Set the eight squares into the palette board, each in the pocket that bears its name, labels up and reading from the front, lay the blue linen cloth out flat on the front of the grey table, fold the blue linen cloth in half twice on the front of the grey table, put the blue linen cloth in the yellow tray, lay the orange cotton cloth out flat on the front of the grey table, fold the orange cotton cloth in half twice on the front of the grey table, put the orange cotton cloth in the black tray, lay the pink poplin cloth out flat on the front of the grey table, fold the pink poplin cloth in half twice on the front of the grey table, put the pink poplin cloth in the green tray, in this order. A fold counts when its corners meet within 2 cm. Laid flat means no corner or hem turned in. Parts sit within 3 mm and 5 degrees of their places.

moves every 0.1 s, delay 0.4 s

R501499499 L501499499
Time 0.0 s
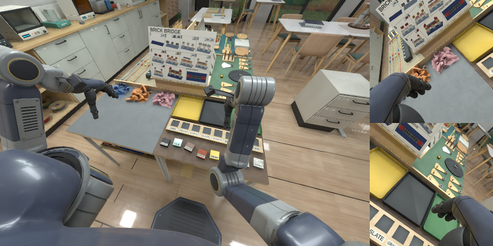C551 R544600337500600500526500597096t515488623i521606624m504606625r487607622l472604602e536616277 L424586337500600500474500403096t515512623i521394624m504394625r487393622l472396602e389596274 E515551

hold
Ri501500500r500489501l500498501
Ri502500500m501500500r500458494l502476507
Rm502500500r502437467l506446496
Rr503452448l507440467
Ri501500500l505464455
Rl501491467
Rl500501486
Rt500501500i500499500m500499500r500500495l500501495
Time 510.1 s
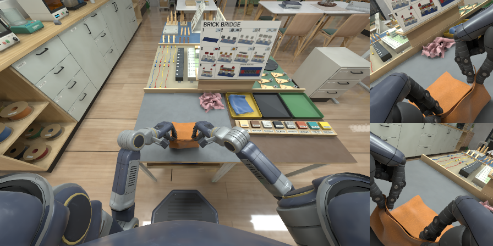C555 R510636324467594503466485593000t515534625i524547625m508549626r490543556l478542551e585624248 L483636324533594502465514407000t514460625i525451625m506449626r490457556l478458551e445634235 E500554

hold
hold
hold
Re491503497
Re482506494
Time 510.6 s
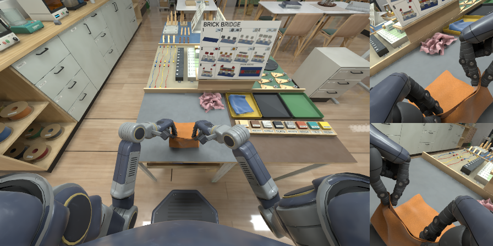C555 R510636325467594501466487593000t515534625i524547625m508549626r490543556l478542551e575629244 L483635326533594497465509407000t514460625i525451625m506449626r490457556l478458551e442634242 E500554

Re479506493
R502504498499501499500e468507489 L499500500
R505512496496502498500e438509482 L499500503499500500500
R503511498494501498500e411504486 L499500505497500500500
R499499505496499499500e401492504 L498499506497500500500
R497489512497498501500e409481523 L498499508496500500500
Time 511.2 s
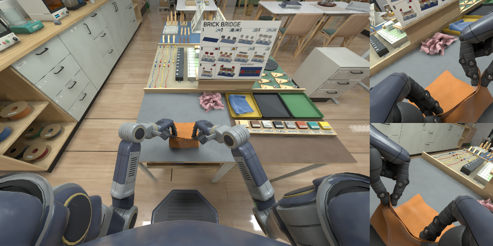C555 R510636325467594501466487593000t515534625i524547625m508549626r490543556l478542551e569631242 L483635326533594497465509407000t514460625i525451625m506449626r490457556l478458551e443634242 E500554

R499489517495498501500 L499500512494500500500
R501495518491499500500 L500501516491500500500
R502500519489500499500 L500501518490500500500
R501501521489500499500 L499503518490500501500
R501504522489500500500 L499507519490500500500
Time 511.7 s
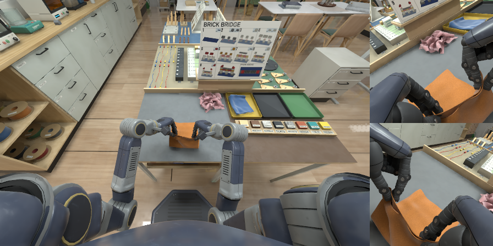C555 R510637327467594494466494594000t515534626i524547625m508549626r490543556l478542551e526630241 L483636329533594492465504406000t514460625i525450625m506449626r490457556l478458551e441634248 E500554

R501508523490500500500 L499509519489500500500
R501511522490500500500 L499511519489500500500
R501512521489500500500e497483530 L499512518490500500500
R502513520490500500500 L499512517491500500500
R502513518492501500500 L499512517492500500500
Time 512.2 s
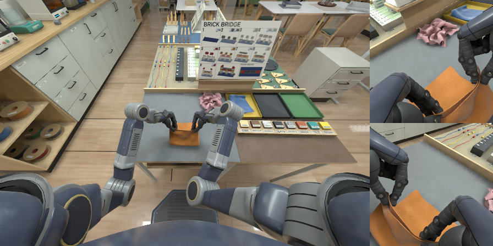C555 R510637337468591475465513593000t515534626i524547625m508549626r490543556l478542551e513620263 L483638338533591475465487407000t514460625i525450625m506449626r490457556l478458551e437630265 E500554

R502514516492501500500 L499513516492500501500
R501514515493500500500 L500513514493500501500t502480492
R501514513493500500500 L500513512494500500500
R501513511494501500500 L499512511494500500500
R501511509495501500500 L499510509495500500500
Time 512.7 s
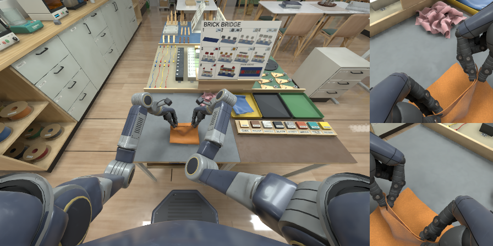C555 R511644348468585458465531588000t515534626i524547625m508549626r490543556l478542551e512612278 L483644348533584458465470412000t515460625i525450625m506449626r490457556l478458551e436624278 E500554

R500509506496501500500 L499508507496500500500
R500505503
hold
hold
hold
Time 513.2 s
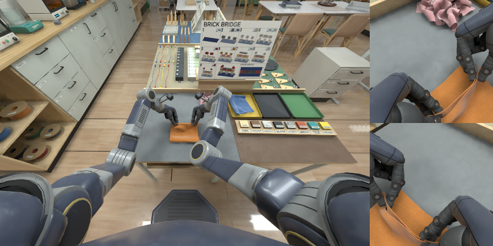C555 R511650355468578447465542583000t515534626i524547625m508549626r490543556l478542551e517607288 L483651354533578447465458416000t515460625i525450625m506449626r490457556l478458551e437618287 E500554

hold
R500503500500500500500 L499502500
R500505501 L500503500
R500505501 L501503500
R501505500 L501503499
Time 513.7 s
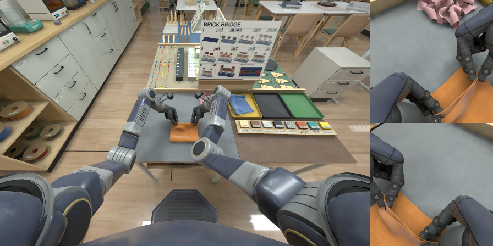C555 R511651356467577446465544583000t515534626i524547625m508549626r490543556l478542551e517607290 L483652355533577446465457417000t515460625i525450625m506449626r490457556l478458551e437618288 E500554

R501503500 L501502499
hold
hold
hold
R500499499t502520493i497494498m497492495r500500501l500500501 L500498499t502483493i497507497m499508495r500500501
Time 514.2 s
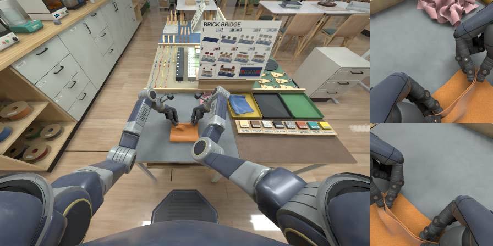C555 R511653357468577445465544583000t515534626i524547625m508549626r490543556l478542551e518606290 L484653356533577446465457417000t515460625i525450625m506449626r490457556l478458551e437617288 E500554

R500498499t501509497i500505501m498503498r500499502 L500497499t501496498i499497500m500498498r500501502l500500503
R500497502t500495498i501516501m499516500r500499505l501498504 L500497501t501511499i500486500m500486499r500501505l501502507
R499497504t500490499i501519501m499516500r500498505l501497507 L500496503t500516500i501483500m500484499r500502505l500501505
R499497506t500488500i499517500m500516500 L500496505t500517500i499485499m500486500
R500497506i499510499m500508499r500500502 L500496506t500508500i499493499r500500502l500500502
R501496507t500498500i499503499r500500502l500500502 L500496507i499498500r500500502
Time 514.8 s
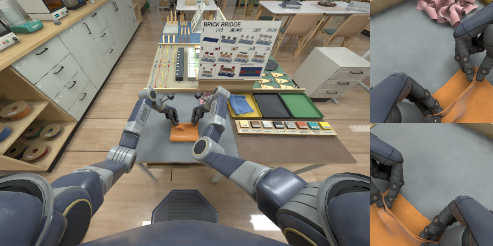C555 R511653357468577445465544583000t515534625i524549625m507550626r490543557l478542552e518606290 L484653356533577446465457417000t515459624i525448626m506448626r490457557l478459552e437617288 E500554

R502495507 L500495507r500500502
R502492506r500500502 L499492506r500500502l500501501
R502489505501500500500m500499500r500500502 L498488504501500501500r500500502
R503484502506500500500 L496483501506500501500
R504479498511500500500r500499501 L494480497511500500500r500501501l501500501
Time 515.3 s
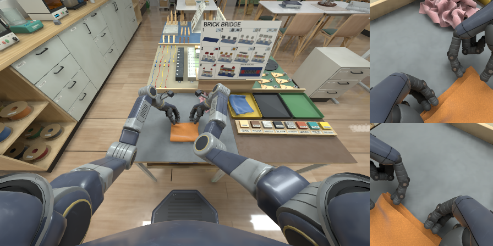C555 R511652361468577445465544583030t515524624i524569625m506570625r490541563l479539559e520604294 L484651359533577446465457417030t515476624i524431625m506430625r490459563l478460558e438615292 E500554

R504478492514500500500e485509484 L495479492514500500500r500501501
R504480489514500500500 L496479490514500500500
R503488492509500500500 L498487493509500500500
R501496497
hold
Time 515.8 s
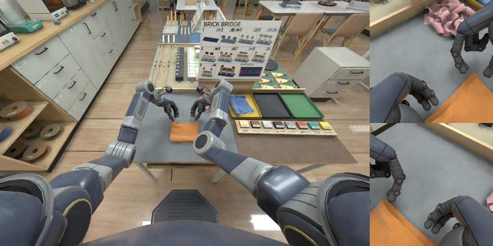C555 R513645364467582452465537586030t515524624i524569625m506569625r490541566l478539560e518603293 L482644361532582453465464414030t515476624i524431625m506430625r490459565l479461559e436615291 E500554

L500500500
R500499498500499500500
R500499496501497499500 L498497497501500501500
R499499495502495498500 L496496496502500503500
R498499492504492497500 L493495495504501506500
